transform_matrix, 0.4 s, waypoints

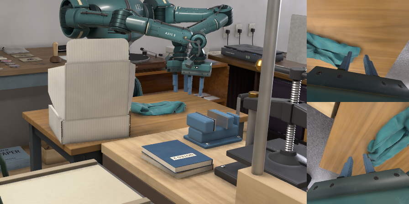R 541 74 91, -5 4 -100, -72 -69 1, 31. L 401 110 66, 21 -10 -97, 21 98 -5, 36. Base. Camera 1969 -1110 561, -79 55 -27, 56 83 4
right matrix: 0.688 -0.724 -0.053 0.541 -0.723 -0.690 0.038 0.074 -0.064 0.012 -0.998 0.091; gripper: 0.031
left matrix: -0.953 0.213 0.214 0.401 0.196 0.976 -0.099 0.110 -0.230 -0.052 -0.972 0.066; gripper: 0.036
base: 0.000 0.000 0.000

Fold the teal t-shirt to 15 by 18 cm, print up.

right matrix: 0.412 -0.906 -0.097 0.536 -0.910 -0.414 0.004 0.049 -0.044 0.087 -0.995 0.084; gripper: 0.021
left matrix: -0.934 0.266 0.237 0.409 0.237 0.961 -0.144 0.104 -0.266 -0.079 -0.961 0.049
